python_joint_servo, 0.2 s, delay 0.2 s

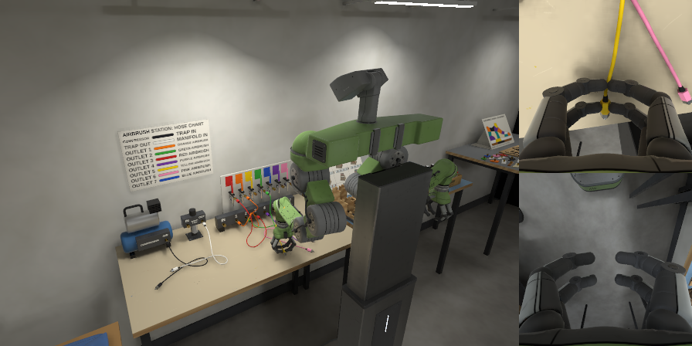R joints 102 -41 87 73 105 165 7, 16 -511 195, 0 0 -100, 100 -8 0, 25, tips 18 -21 131, 18 21 130, -18 21 131, -18 -21 131. L joints -14 -56 92 49 31 -101 122, 359 127 25, 0 0 -100, -24 -97 0, 0, tips 18 9 130, 18 -5 130, -18 -12 130, -18 12 129. Torso joints 826. Base. Camera -710 814 982, 81 -43 -39, -48 -88 -3
right.servo_j([1.774, -0.722, 1.516, 1.269, 1.828, 2.880, 0.130])
right.gripper.move(0.025)
right.move_thumb(0.018, -0.021, 0.131)
right.move_index(0.018, 0.021, 0.130)
right.move_middle(-0.018, 0.021, 0.131)
right.move_ring(-0.018, -0.021, 0.131)
left.servo_j([-0.245, -0.985, 1.605, 0.849, 0.549, -1.769, 2.126])
left.gripper.move(0.000)
left.move_thumb(0.018, 0.009, 0.130)
left.move_index(0.018, -0.005, 0.130)
left.move_middle(-0.018, -0.012, 0.130)
left.move_ring(-0.018, 0.012, 0.129)
torso.move(0.826)
base.move(0.000, 0.000, 0.000)

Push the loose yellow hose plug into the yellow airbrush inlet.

right.servo_j([1.774, -0.722, 1.515, 1.271, 1.829, 2.879, 0.131])
right.move_ring(-0.018, -0.021, 0.130)
left.servo_j([-0.246, -0.986, 1.611, 0.848, 0.553, -1.778, 2.130])
left.move_thumb(0.018, -0.007, 0.119)
left.move_index(0.018, 0.017, 0.113)
left.move_middle(-0.018, 0.010, 0.115)
left.move_ring(-0.018, -0.009, 0.115)
